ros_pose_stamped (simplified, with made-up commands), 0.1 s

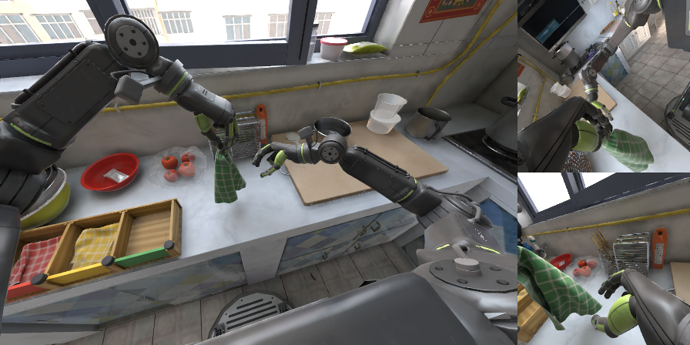R 470 -127 191, -10 77 -63, 99 13 0, 37, tips 15 21 124, 24 73 125, 7 73 125, -10 40 66, -21 39 59. L 432 -19 336, 0 0 -100, 20 98 0, 0, tips 15 -47 122, 24 -54 126, 4 -53 125, -11 -43 56, -22 -42 51. Base. Head -15 48. Camera 99 -22 600, 64 -17 -74, -26 -97 0
right_pose: {position: {x: 0.4697, y: -0.1272, z: 0.1914}, orientation: {x: -0.595, y: -0.681, z: -0.283, w: 0.321}}
right_gripper: {position: 0.0374}
right_thumb: {thumb_x: 0.0153, thumb_y: 0.0206, thumb_z: 0.1244}
right_index: {index_x: 0.0238, index_y: 0.0730, index_z: 0.1254}
right_middle: {middle_x: 0.0065, middle_y: 0.0731, middle_z: 0.1250}
right_ring: {ring_x: -0.0098, ring_y: 0.0403, ring_z: 0.0659}
right_little: {little_x: -0.0210, little_y: 0.0393, little_z: 0.0591}
left_pose: {position: {x: 0.4324, y: -0.0194, z: 0.3355}, orientation: {x: -0.099, y: -0.995, z: 0.001, w: 0.000}}
left_gripper: {position: 0.0000}
left_thumb: {thumb_x: 0.0150, thumb_y: -0.0467, thumb_z: 0.1221}
left_index: {index_x: 0.0237, index_y: -0.0535, index_z: 0.1256}
left_middle: {middle_x: 0.0044, middle_y: -0.0531, middle_z: 0.1246}
left_ring: {ring_x: -0.0105, ring_y: -0.0427, ring_z: 0.0556}
left_little: {little_x: -0.0221, little_y: -0.0417, little_z: 0.0507}
base: {forward: 0.0000, left: 0.0000, turn_left: 0.000}
head: {pan: -0.262, tilt: 0.837}

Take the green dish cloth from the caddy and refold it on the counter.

right_pose: {position: {x: 0.4629, y: -0.1131, z: 0.1901}, orientation: {x: -0.608, y: -0.664, z: -0.297, w: 0.319}}
right_gripper: {position: 0.0373}
right_thumb: {thumb_x: 0.0154, thumb_y: 0.0203, thumb_z: 0.1246}
right_middle: {middle_x: 0.0066, middle_y: 0.0732, middle_z: 0.1250}
right_ring: {ring_x: -0.0099, ring_y: 0.0405, ring_z: 0.0658}
right_little: {little_x: -0.0214, little_y: 0.0395, little_z: 0.0587}
left_pose: {position: {x: 0.4398, y: -0.0147, z: 0.3346}, orientation: {x: -0.099, y: -0.995, z: 0.001, w: 0.000}}
left_thumb: {thumb_x: 0.0197, thumb_y: -0.0727, thumb_z: 0.1077}
left_index: {index_x: 0.0195, index_y: -0.0369, index_z: 0.1178}
left_middle: {middle_x: 0.0050, middle_y: -0.0382, middle_z: 0.1158}
left_ring: {ring_x: -0.0108, ring_y: -0.0430, ring_z: 0.0552}
left_little: {little_x: -0.0215, little_y: -0.0413, little_z: 0.0513}
base: {forward: -0.0001, left: 0.0002, turn_left: 0.000}
head: {pan: -0.264, tilt: 0.837}
